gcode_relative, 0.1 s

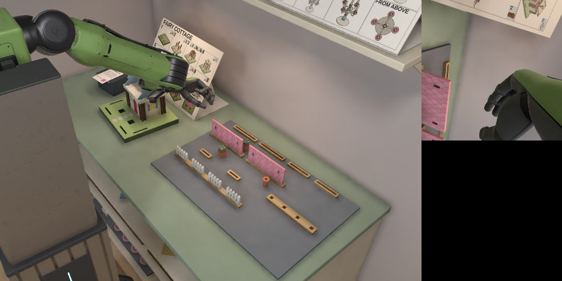R 103 -648 1006, -91 -26 -33, 28 -96 0, 26, tips 15 26 125, 24 67 126, 7 67 125, -10 40 66. Base. Camera -907 53 1859, 62 -45 -64, -57 -82 1

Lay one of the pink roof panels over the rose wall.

G91 G1 X2.3 Y-6.1 Z-5.3 A-0.5 B-1.2 C-1.2 S25.8
